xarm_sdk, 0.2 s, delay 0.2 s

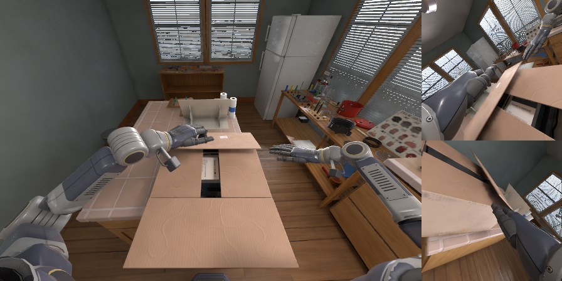R 527 -358 1151, 14 17 -97, 62 75 22, 29, tips 56 104 74, 27 144 97, 4 153 102, -18 145 97, -39 122 85. L 486 53 1310, 33 -27 -91, -69 59 -42, 0, tips 65 -96 80, 23 -81 105, 5 -84 111, -13 -78 106, -32 -68 91. Base. Head 0 41. Camera 118 -1 1671, 75 0 -66, 0 -100 0
right.set_servo_cartesian([527.1, -357.6, 1150.9, 167.1, 0.1, 140.2])
right.set_gripper_position(260)
right.move_thumb(55.8, 103.9, 74.4)
right.move_index(26.6, 143.7, 96.8)
right.move_middle(4.0, 152.9, 101.7)
right.move_ring(-17.8, 145.3, 97.1)
right.move_little(-39.5, 122.4, 85.2)
left.set_servo_cartesian([485.8, 52.8, 1310.0, -154.9, 0.1, -130.2])
left.set_gripper_position(0)
left.move_thumb(64.6, -95.8, 80.0)
left.move_index(23.4, -80.7, 105.0)
left.move_middle(4.8, -84.2, 111.4)
left.move_ring(-12.9, -78.1, 106.1)
left.move_little(-31.7, -67.9, 90.6)
base.move(0.0, 0.0, 0.0)
head.move(0.1, 41.3)

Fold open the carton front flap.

right.set_servo_cartesian([537.4, -302.5, 1137.4, 166.9, 0.1, 140.2])
right.set_gripper_position(263)
right.move_thumb(55.7, 103.3, 74.5)
right.move_index(27.2, 143.3, 96.3)
left.set_servo_cartesian([485.9, 52.8, 1310.0, -154.9, 0.1, -130.2])
left.move_thumb(64.8, -95.1, 80.1)
left.move_middle(4.8, -84.5, 110.7)
left.move_ring(-12.9, -78.0, 106.1)
left.move_little(-31.7, -67.6, 90.6)
base.move(0.1, -0.1, 0.0)
head.move(0.0, 41.3)
